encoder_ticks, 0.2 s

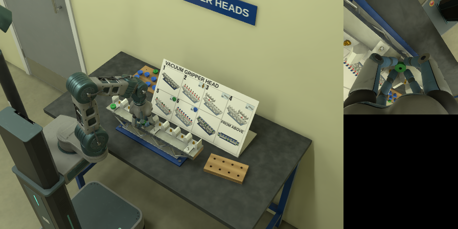R joints 94 -78 -6 133 -9 47 -98, 332 -203 144, 11 8 -99, 1 100 8, 29, tips 0 -24 157, 23 0 156, 0 25 157, -25 0 157. Torso joints 591. Base. Camera -648 -1170 1579, 55 44 -71, 60 -80 -3
3114,1157,1984,3560,1947,2586,935,29,0,-24,157,23,0,156,0,25,157,-25,0,157,591,0,0,2048

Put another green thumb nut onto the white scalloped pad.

3105,1154,1973,3549,1959,2613,940,29,0,-23,156,23,0,156,0,24,156,-24,0,156,591,0,0,2048
